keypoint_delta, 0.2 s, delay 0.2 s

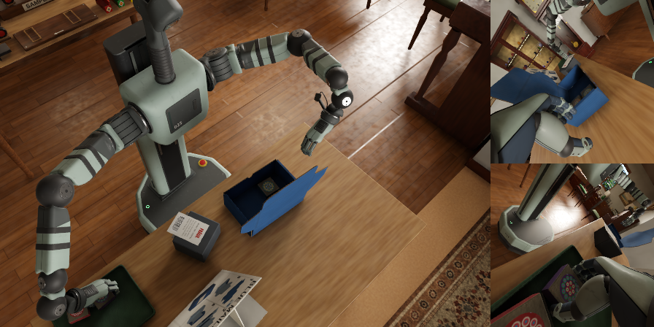R -422 1220 299, 3 100 -5, 70 2 71, 53, tips 14 6 105, 18 71 105, 3 72 105, -10 71 102. L 239 1098 781, -6 100 -6, 68 9 73, 44, tips 13 -10 104, 18 -68 105, 4 -67 105, -11 -68 102. Base. Camera 2017, 1 84 54, 100 -1 0

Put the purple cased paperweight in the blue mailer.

R500498500510500510490500489t499521498i499487499m500493499r500497500 L500500500497500497503500503t500501500i500500500m500500500r500499500 B500500500
